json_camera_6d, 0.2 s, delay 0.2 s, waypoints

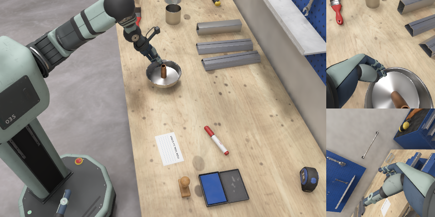R -155 203 585, 53 -75 39, 82 58 0, 81, tips 13 -10 103, 18 89 104, 3 90 105, -11 90 102. L -11 -201 1259, 63 72 30, 12 29 -95, 0, tips 12 -38 103, 18 -46 105, 2 -49 105, -10 -47 102. Camera 928, 0 -61 -79
{"right": {"position": [-0.155, 0.203, 0.585], "rotation": [0.223, -0.321, -0.920, 0.817, 0.577, -0.003], "gripper": 0.081, "thumb": [0.013, -0.010, 0.103], "index": [0.018, 0.089, 0.104], "middle": [0.003, 0.090, 0.105], "ring": [-0.011, 0.090, 0.102]}, "left": {"position": [-0.011, -0.201, 1.259], "rotation": [0.770, -0.631, -0.094, 0.119, 0.287, -0.950], "gripper": 0.000, "thumb": [0.012, -0.038, 0.103], "index": [0.018, -0.046, 0.105], "middle": [0.002, -0.049, 0.105], "ring": [-0.010, -0.047, 0.102]}}

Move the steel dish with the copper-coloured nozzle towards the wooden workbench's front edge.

{"right": {"position": [-0.154, 0.204, 0.585], "rotation": [0.223, -0.321, -0.921, 0.817, 0.577, -0.003], "gripper": 0.081, "thumb": [0.013, -0.010, 0.103], "index": [0.018, 0.089, 0.104], "middle": [0.003, 0.090, 0.105], "ring": [-0.011, 0.090, 0.102]}, "left": {"position": [-0.025, -0.195, 1.278], "rotation": [0.771, -0.631, -0.090, 0.119, 0.281, -0.952], "gripper": 0.001, "thumb": [0.021, -0.073, 0.078], "index": [0.016, -0.022, 0.091], "middle": [0.004, -0.036, 0.098], "ring": [-0.010, -0.044, 0.101]}}
